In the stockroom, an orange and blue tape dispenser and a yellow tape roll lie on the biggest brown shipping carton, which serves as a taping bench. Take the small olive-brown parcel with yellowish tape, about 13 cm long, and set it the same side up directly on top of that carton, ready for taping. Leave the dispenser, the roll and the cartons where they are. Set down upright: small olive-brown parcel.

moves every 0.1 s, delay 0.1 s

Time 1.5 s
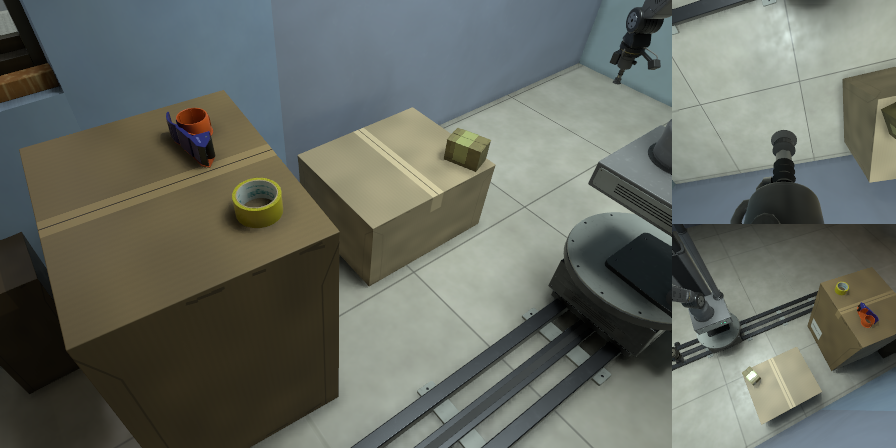C546 R721701601500600500418500443040e723586544

hold
R494501500
R485503500
R474506499
R466508499
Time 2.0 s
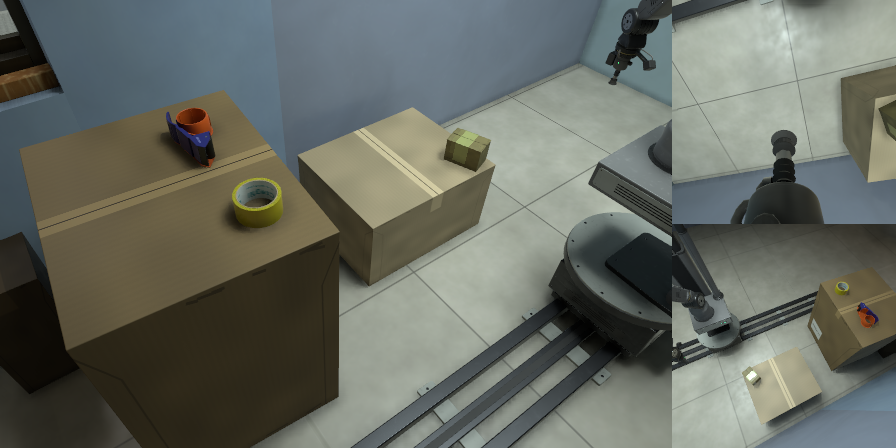C546 R717702601500600500418500443040e721586544

R458510499
R453511499
R451512498
R451511498
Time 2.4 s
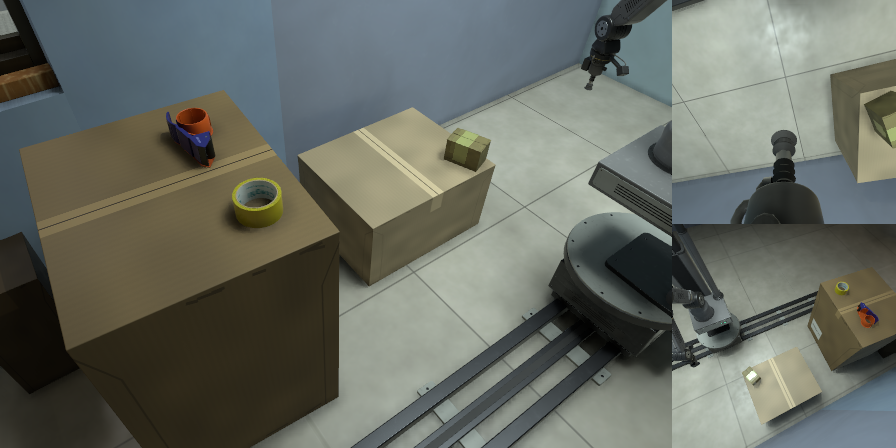C546 R698707601500600500418500443040e713589548

R451511498
R451511499
R451511499
R450511499
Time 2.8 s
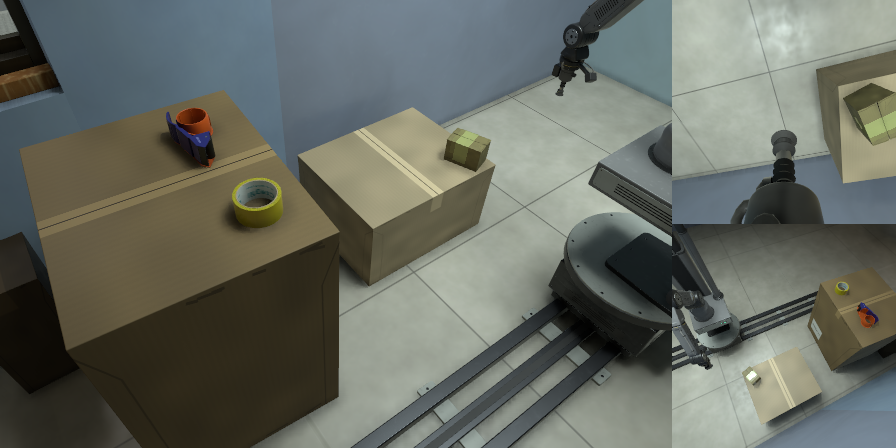C546 R676712600500600500418500443040e702594551

R450511499
R451512498
R451513498
R452514499
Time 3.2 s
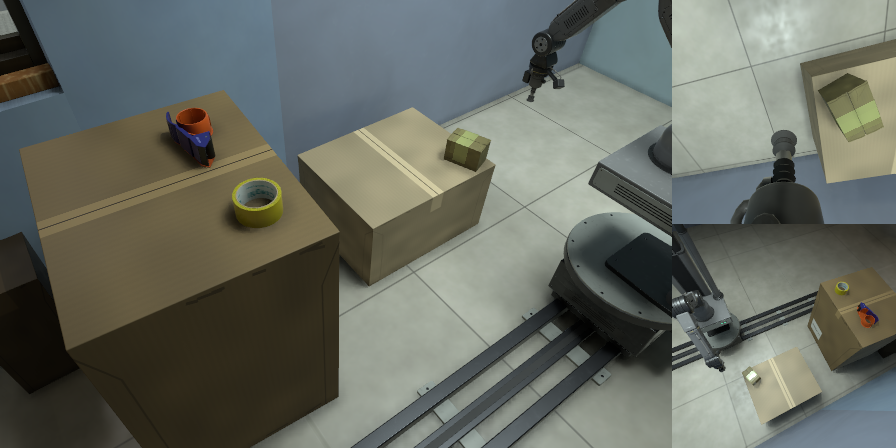C546 R654717600500600500418500443040e690601553

R453517499
R454520498
R455523498
R457526499
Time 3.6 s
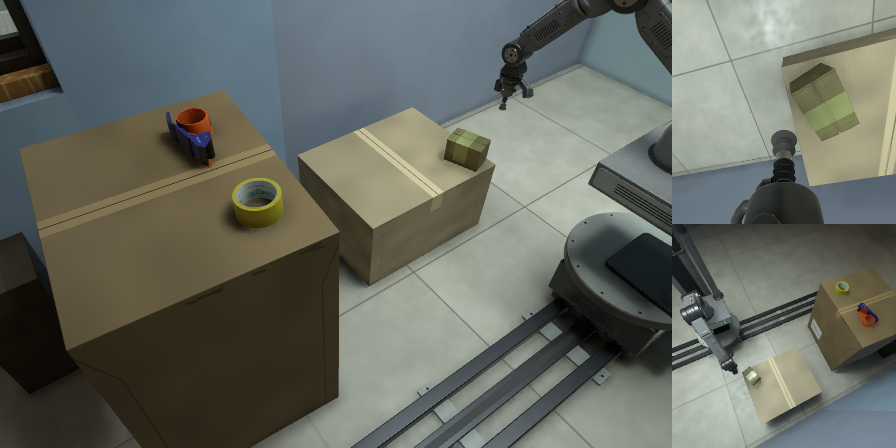C546 R633725599500600500418500443040e677612554

R463527499
R470527499
R477524500
R484519500
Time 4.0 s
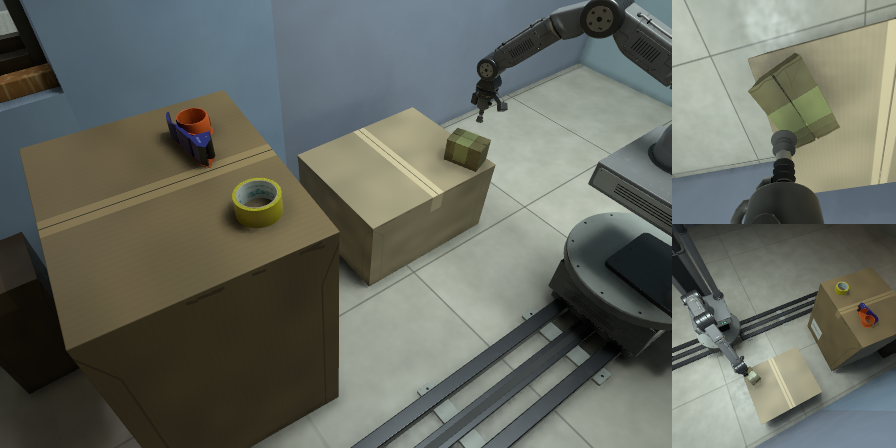C546 R618737599501600500418500443040e667627555

R492511500
R497504500
hold
hold
R500501500500500500460
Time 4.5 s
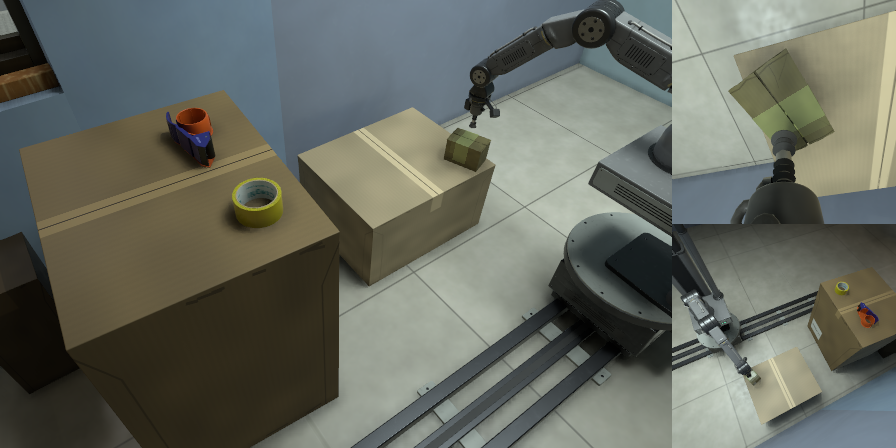C546 R615741599500600500418500443040e664634555

R500507500
R500513499
R500518499
R499520499
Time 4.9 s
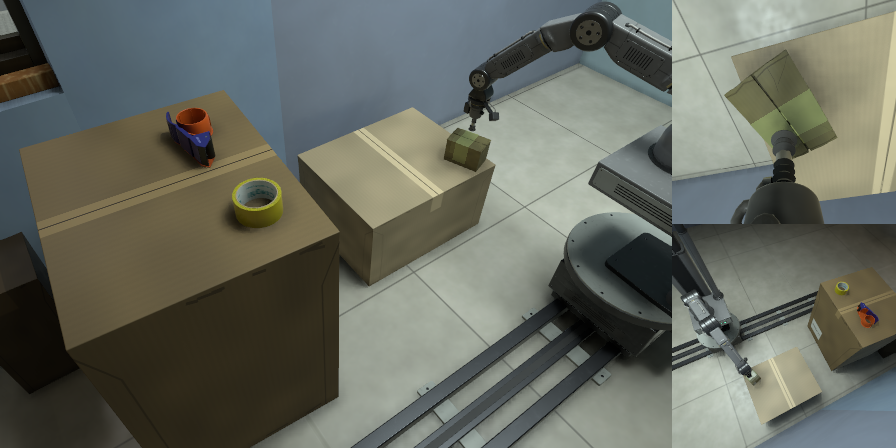C546 R615745599500600500418500443000e664636556

R499518499
R499514500
R500511500
R500509500
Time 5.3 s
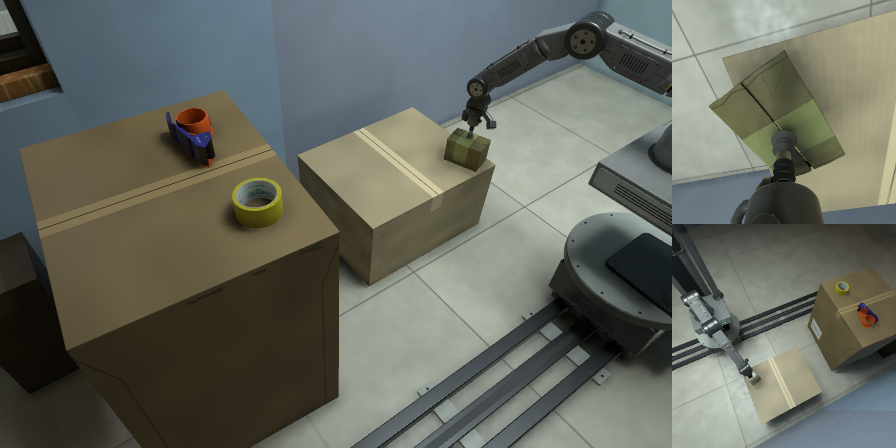C546 R614752599500600500418500443000e662642557

R500507500
R500505500
hold
hold
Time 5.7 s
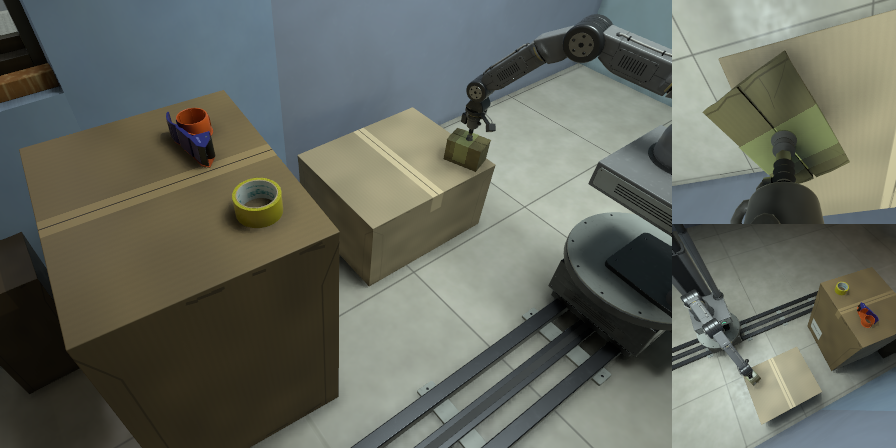C546 R614754599500600500418500443000e662644557

hold
hold
R500496500
R500488499
R499476498
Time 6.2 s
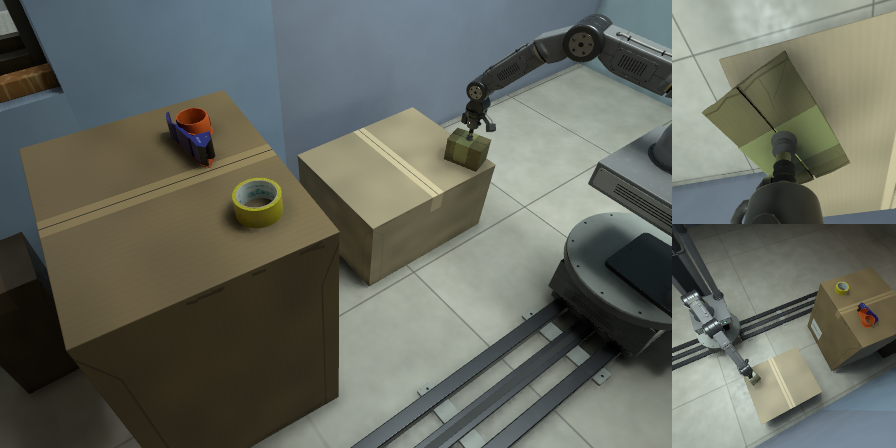C546 R615753598500600500418500443000e662644557

R498467497
R497459495
R497454492
R496451490
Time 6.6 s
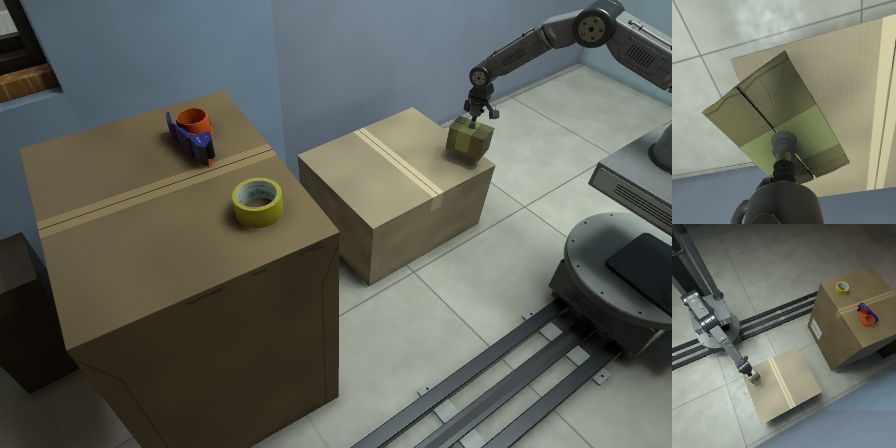C546 R614738597500600500418500443000e664633554

R495450488
R494450486
R494451483
R493452481
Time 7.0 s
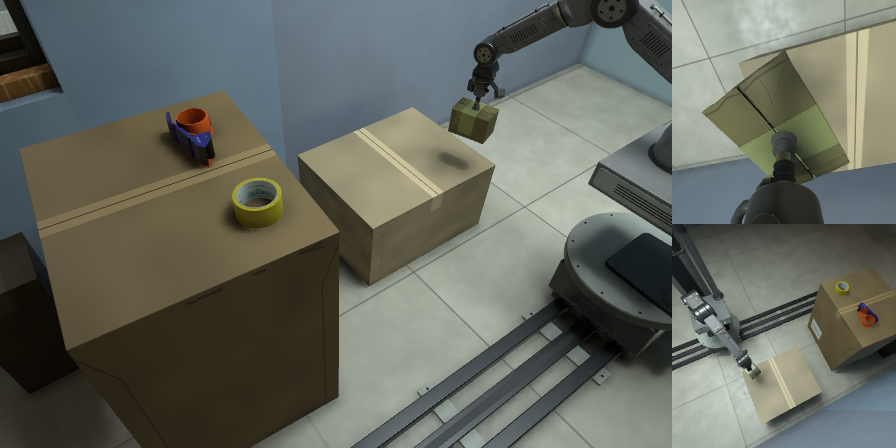C546 R611716591500600500418500443000e667617548

R492452480
R492453478
R492454477
R491456475
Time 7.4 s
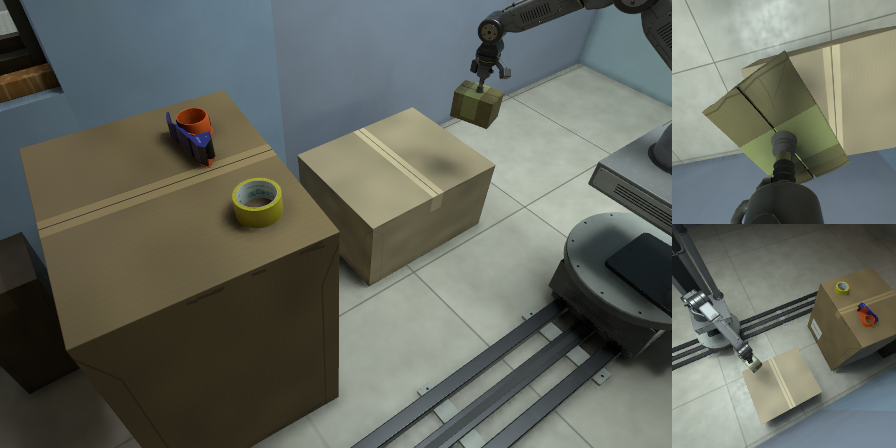C546 R608695581500600500418500443000e671605539

R490456475
R490455475
R490455475
R490455474
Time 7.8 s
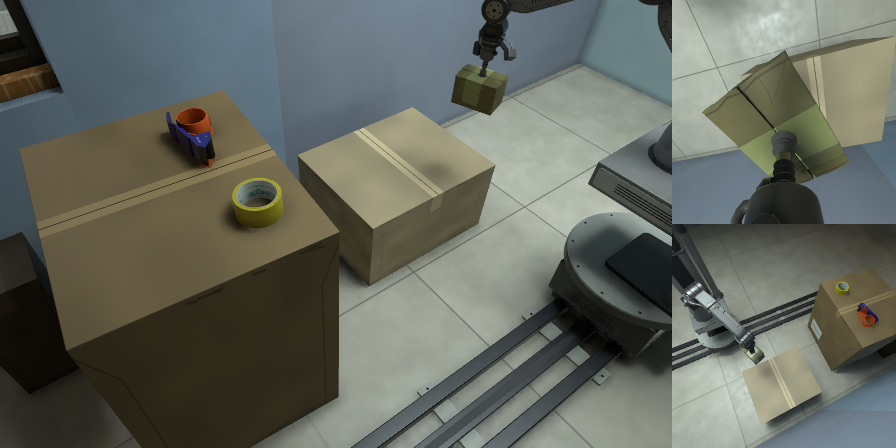C546 R604676571500600500418500443000e675597531

R491456475
R491456475
R490456475
R490456474
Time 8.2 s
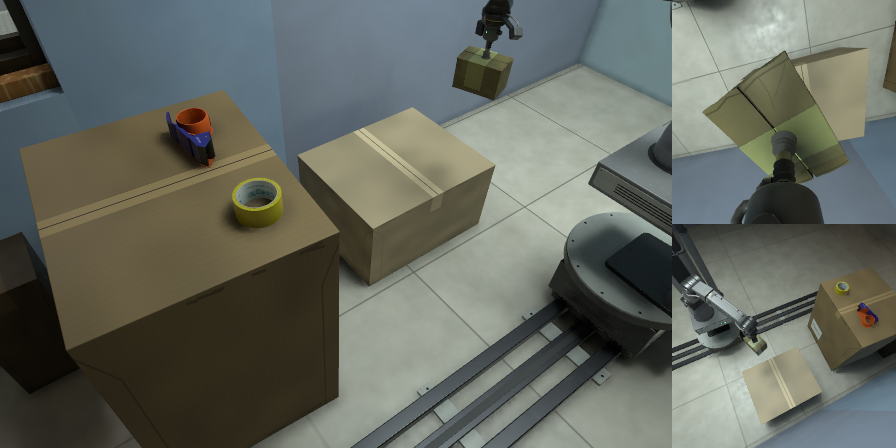C546 R600657559500600500418500443000e678592525

R491455475
R491455475
R490457475
R491461477
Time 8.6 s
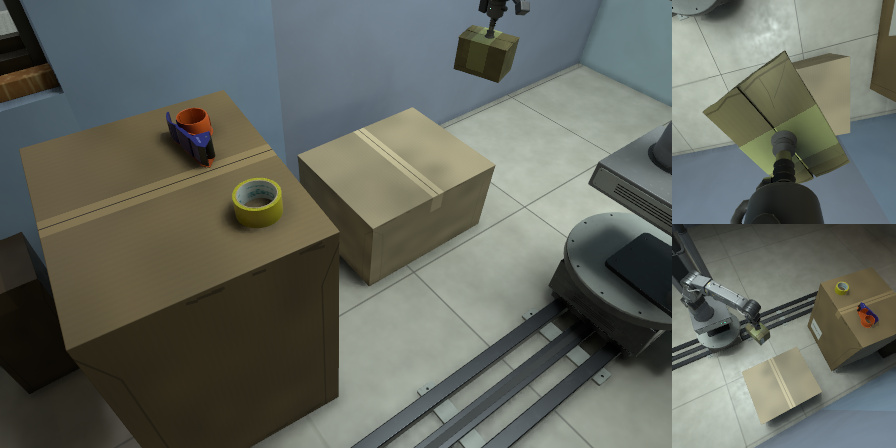C546 R595637548500600500418500443000e678590520

R493467480
R495475485
R496482490
R498490495
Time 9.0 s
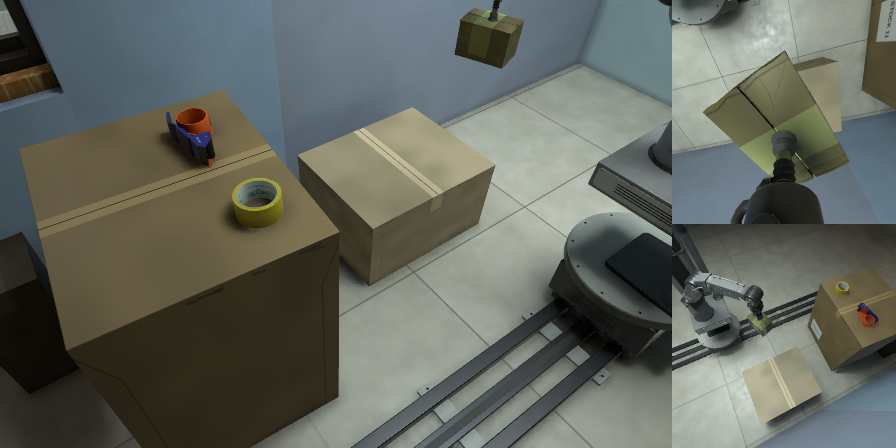C546 R593624540500600500418500443000e675592518

hold
hold
hold
B500501500
B500505500
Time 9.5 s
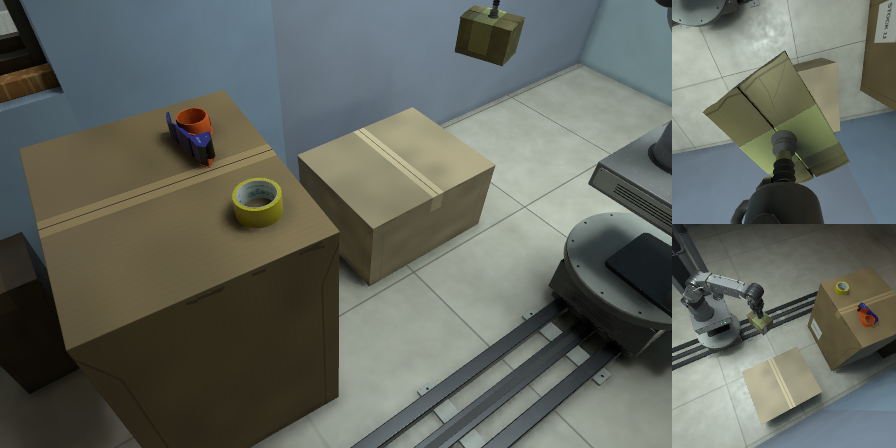C546 R592622539500600500418500443000e674592517

B500510500
B500516500
B500522500
B500527500
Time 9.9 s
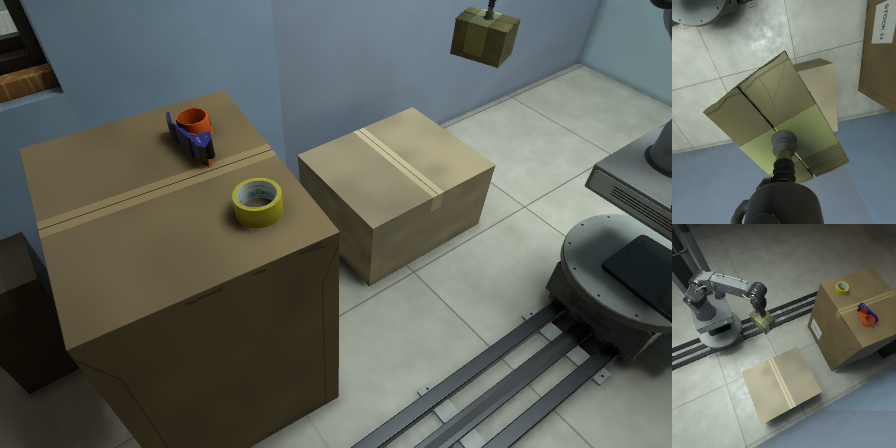C546 R588622537500600500418500443000e671592515

B500532500
B500536500
B500541500
B500546500
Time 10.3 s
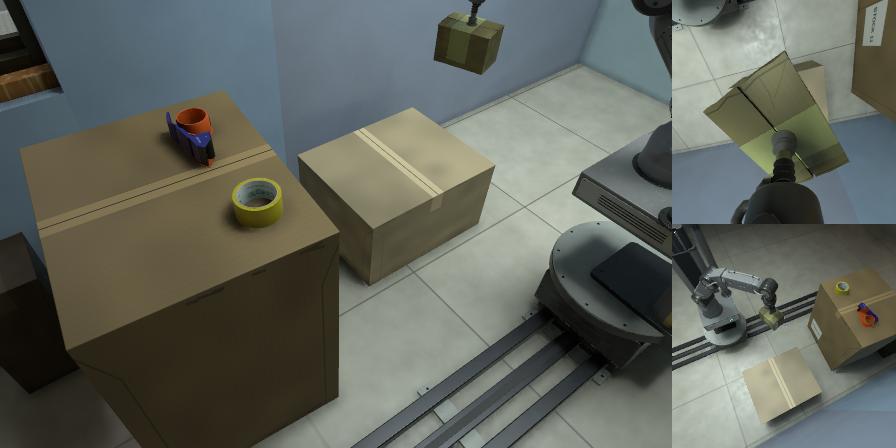C546 R576622528500600500418500443000e660592507

B500550500
B500553500
B500557500
B500560500
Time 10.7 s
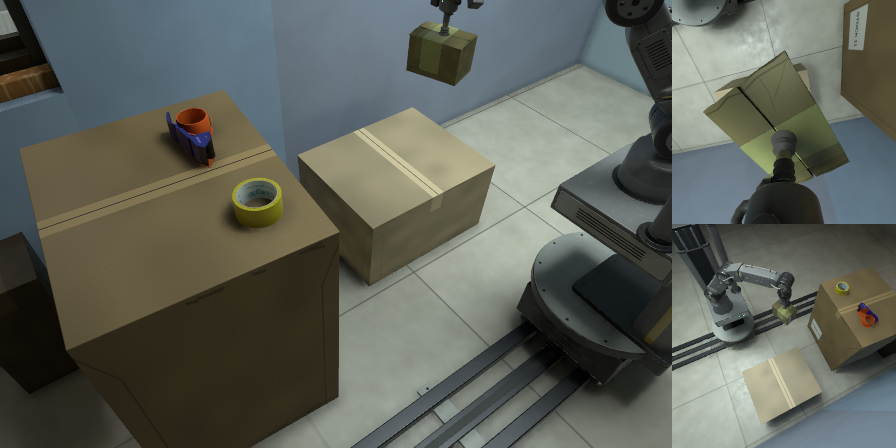C546 R557622515500600500418500443000e642592495

B500563500
B500566500
B500569500
B500570500
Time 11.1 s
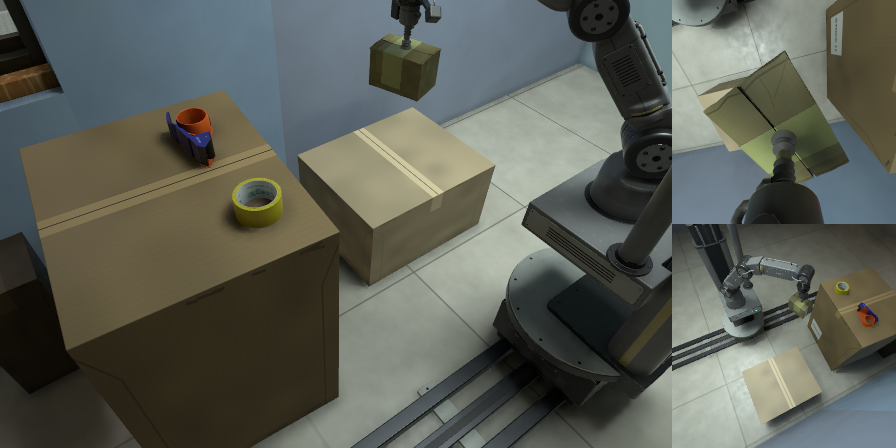C546 R534622499500600500418500443000e619592479

B500572500
B500572500
B500573500
B500573500
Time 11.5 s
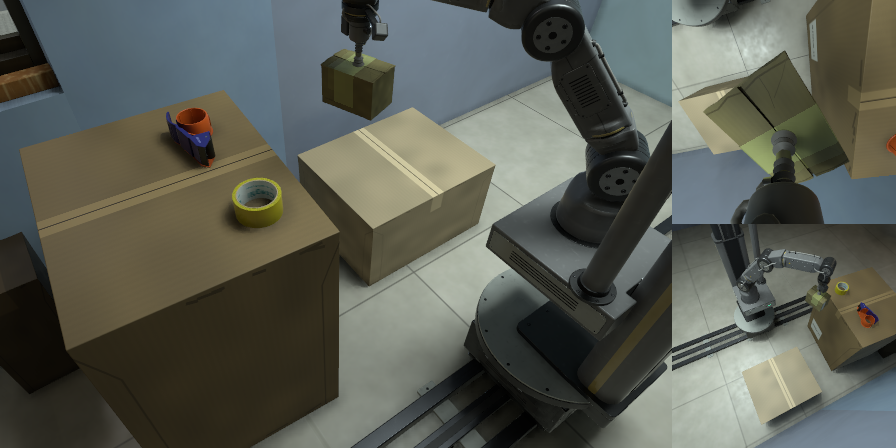C546 R508622481500600500418500443000e593592461

B501574500
B501573500
B499572500
B499570500
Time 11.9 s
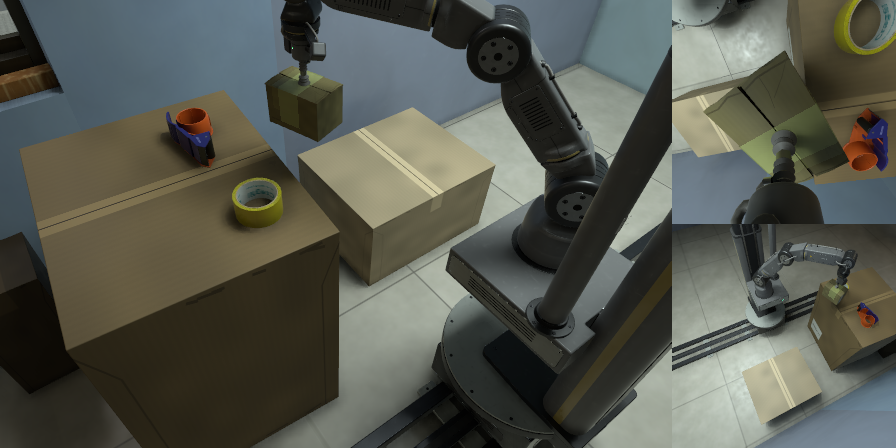C546 R481622463500600500418500443000e567592443

B501569500
B501566500
B500564500
B500561500
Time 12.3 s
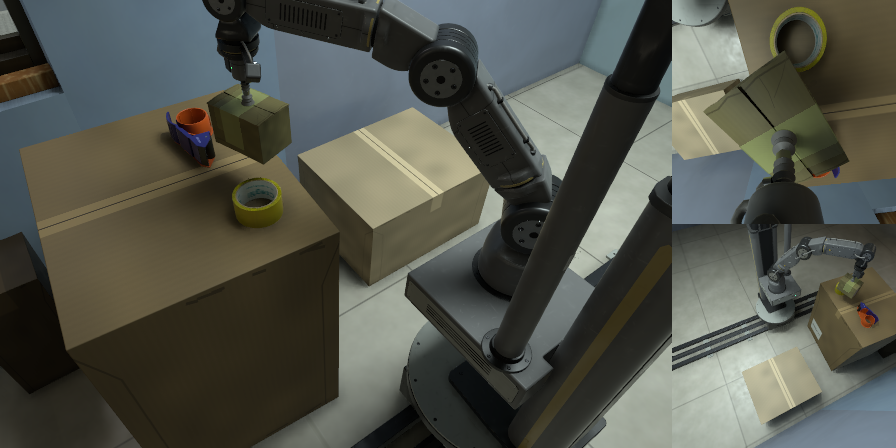C546 R456622446500600500418500443000e542592426

B500558500
B500554500
B500550500
B500546500
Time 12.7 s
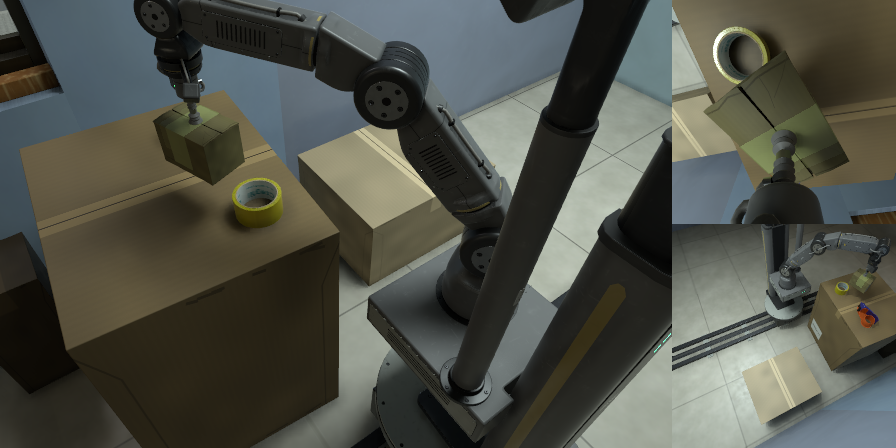C546 R436622432500600500418500443000e520592411

R500499500 B500542500
B500537500
B500532500
B500527500
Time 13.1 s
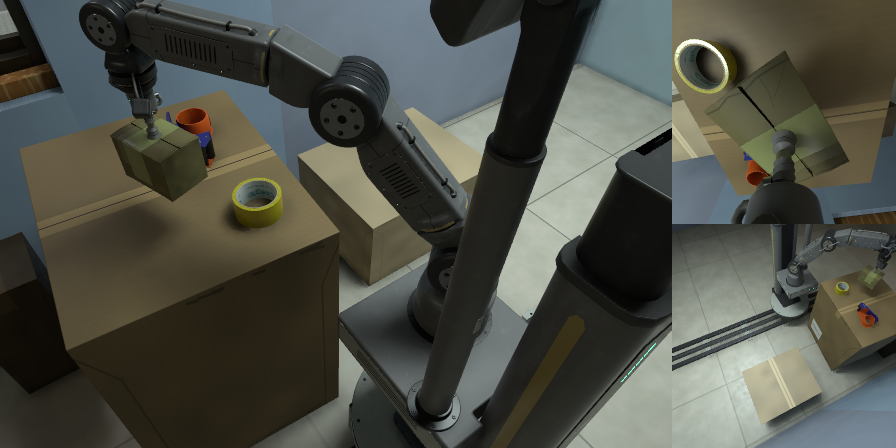C546 R421622422500600500418500443000e505593401

B500522500
B500517500
B500512500
B500506500
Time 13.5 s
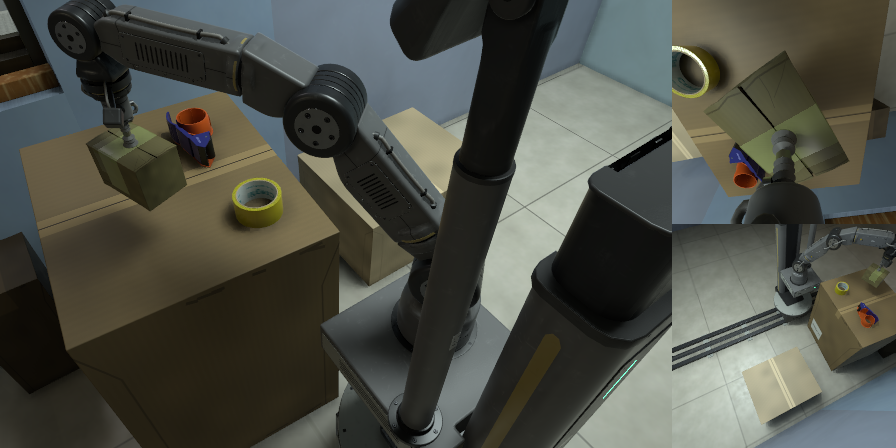C546 R414622417500600500418500443000e497593395

hold
hold
hold
hold
R500506500
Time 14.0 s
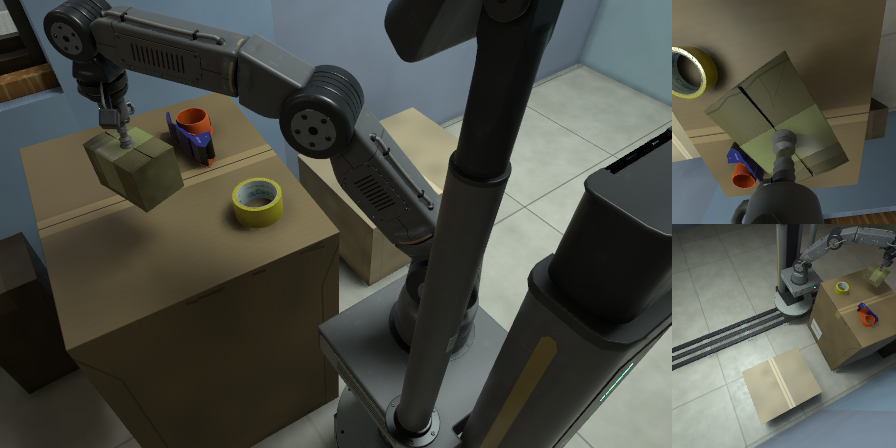C546 R413622416500600500418500443000e495593394

R500514500
R500525500
R500533500
R500537500
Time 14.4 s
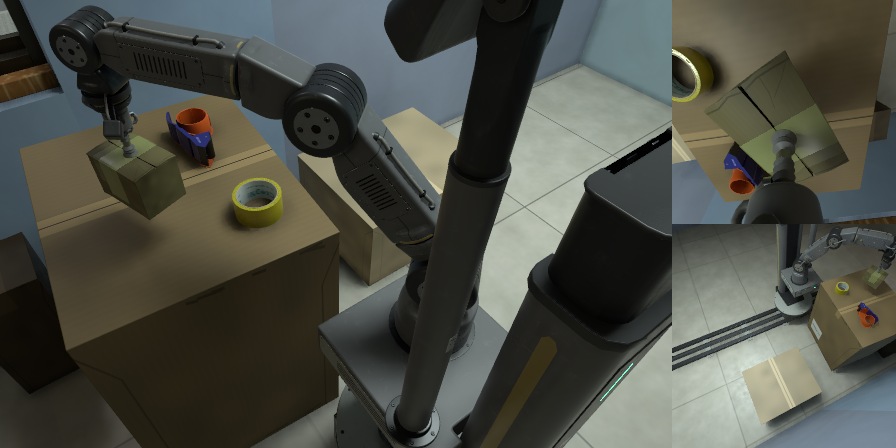C546 R413629416500600500418500443000e497592394

R501536500
R500528500
R500518500
R500512500
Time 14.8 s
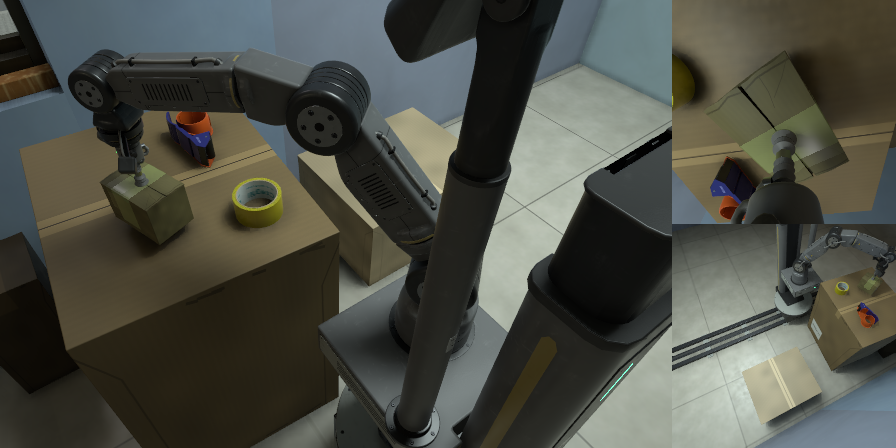C546 R413644416500600500418500443000e497591394

R501509500
R500506500
R500504500
hold
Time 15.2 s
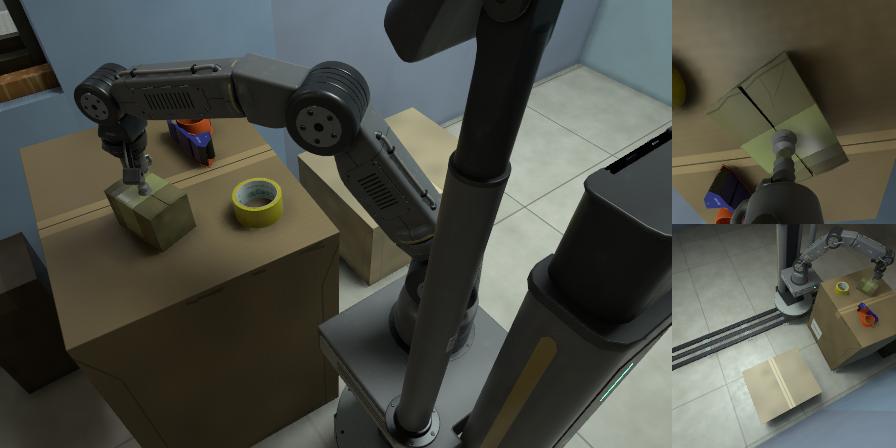C546 R413648416500600500418500443000e497591394

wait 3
R500503500
R500504500
hold
R499504500
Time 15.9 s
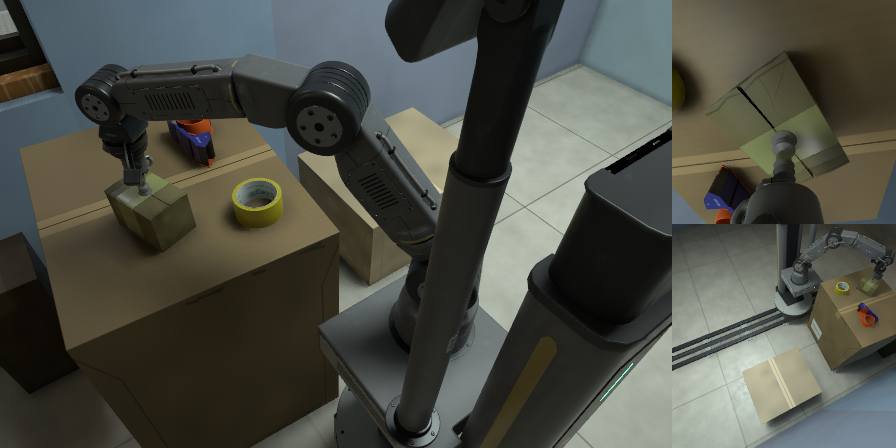C546 R413649416500600500418500443000e497591394

hold
hold
hold
R500503500500500500530
hold
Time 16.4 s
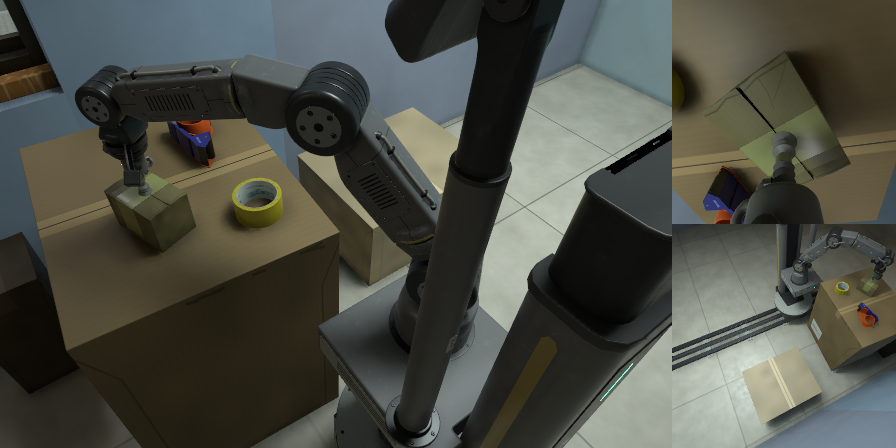C546 R413649416500600500418500443000e497591394

hold
hold
hold
hold
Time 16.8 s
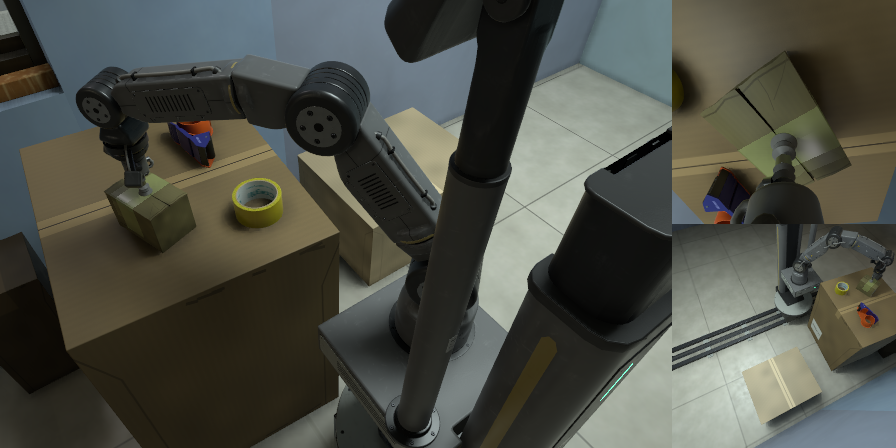C546 R413650416500600500418500443040e497591394

R499500500
R499496500
R500491500
R501483500
R504474499
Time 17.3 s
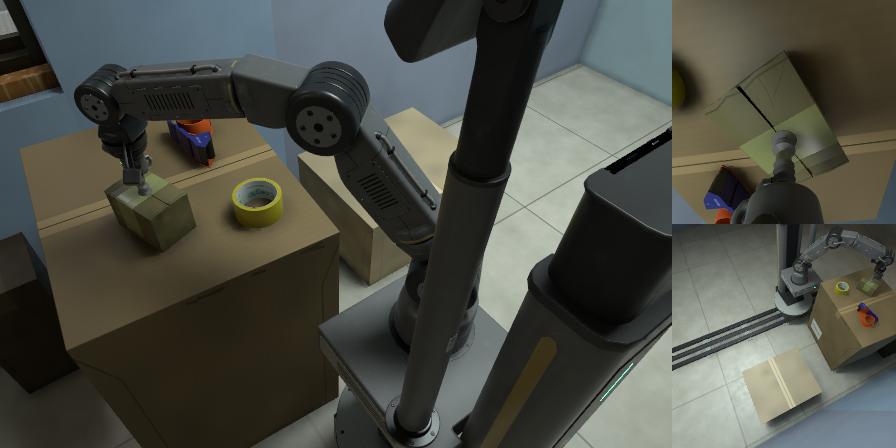C546 R413648416500600500418500443040e497591394

R512467496
R520463493
R522469492
R520479493
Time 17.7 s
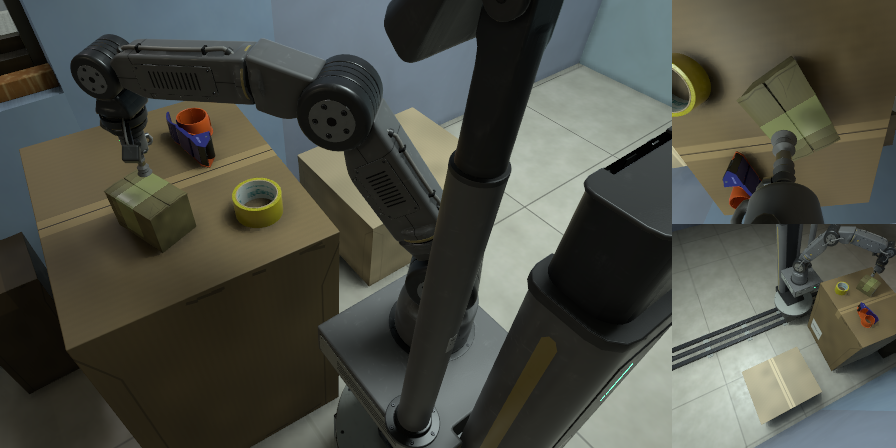C546 R418634414500600500418500443040e503587392

R512490496
R504497499
R500500500
hold
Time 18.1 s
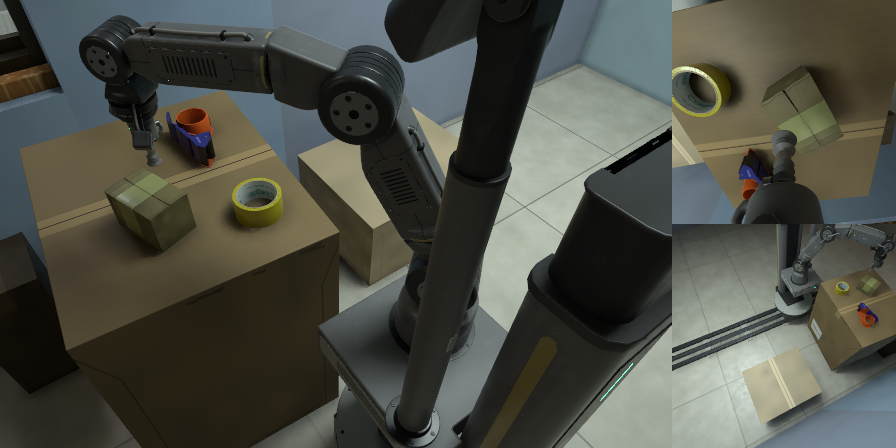C546 R424629413500600500418500443040e508584390

hold
hold
R500499500
R500498500
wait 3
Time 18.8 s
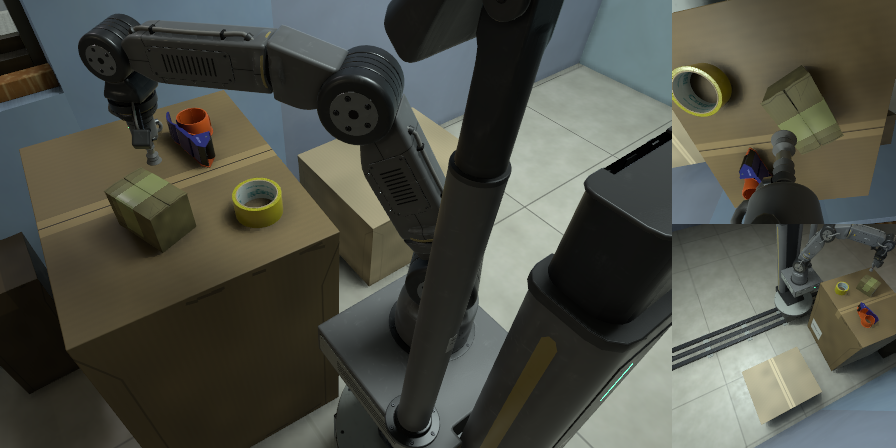C546 R424628412500600500418500443040e508584390

hold
hold
hold
hold
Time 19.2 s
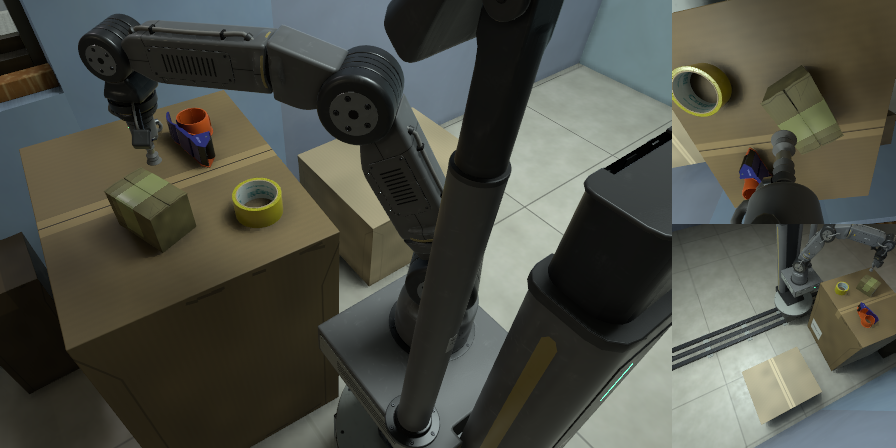C546 R424628412500600500418500443040e508584390

hold
hold
hold
hold
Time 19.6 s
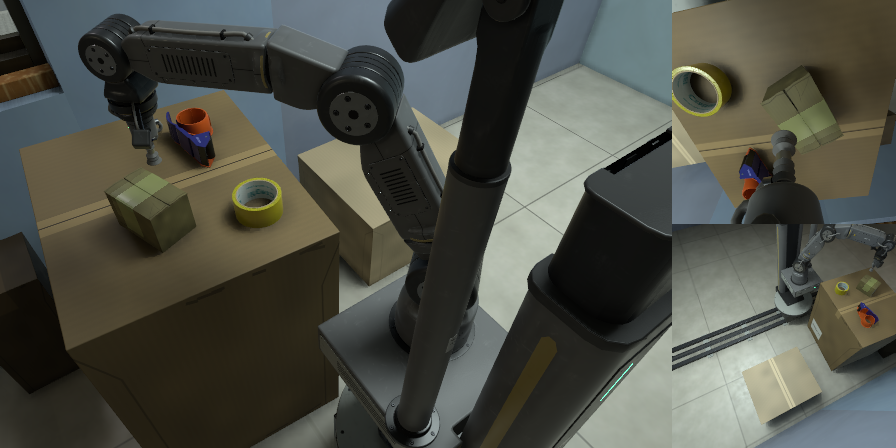C546 R424628412500600500418500443040e508584390

done
